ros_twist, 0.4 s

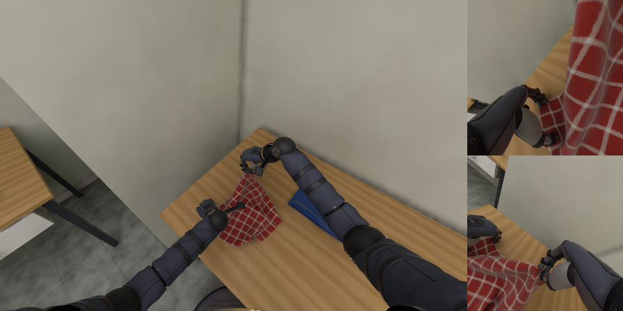R 570 -61 187, 1 0 -100, 64 77 1, 0, tips 16 43 123, 23 55 125, 6 54 124, -10 43 56, -22 42 51. L 459 90 15, 1 0 -100, -88 -48 0, 61, tips 15 -8 124, 23 -84 125, 6 -85 125, -10 -40 66, -21 -39 59. Base. Head 0 50. Camera 126 0 810, 64 0 -77, 0 -100 0

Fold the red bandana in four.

right_twist: {linear: {x: 0.000, y: 0.000, z: 0.000}, angular: {x: 0.00, y: 0.00, z: 0.00}}
right_gripper: {position: 0.000}
right_thumb: {thumb_x: 0.000, thumb_y: 0.000, thumb_z: 0.000}
right_index: {index_x: 0.000, index_y: 0.000, index_z: 0.000}
right_middle: {middle_x: 0.000, middle_y: 0.000, middle_z: 0.000}
right_ring: {ring_x: 0.000, ring_y: 0.000, ring_z: 0.000}
right_little: {little_x: 0.000, little_y: 0.000, little_z: 0.000}
left_twist: {linear: {x: 0.000, y: 0.000, z: 0.000}, angular: {x: 0.00, y: 0.00, z: 0.00}}
left_gripper: {position: 0.048}
left_thumb: {thumb_x: 0.000, thumb_y: -0.007, thumb_z: 0.000}
left_index: {index_x: -0.001, index_y: 0.007, index_z: 0.000}
left_middle: {middle_x: 0.000, middle_y: 0.008, middle_z: -0.001}
left_ring: {ring_x: 0.000, ring_y: 0.000, ring_z: 0.000}
left_little: {little_x: 0.000, little_y: 0.000, little_z: 0.000}
cmd_vel: {linear: {x: 0.000, y: 0.000}, angular: {z: 0.000}}
head: {pan: 0.00, tilt: 0.00}
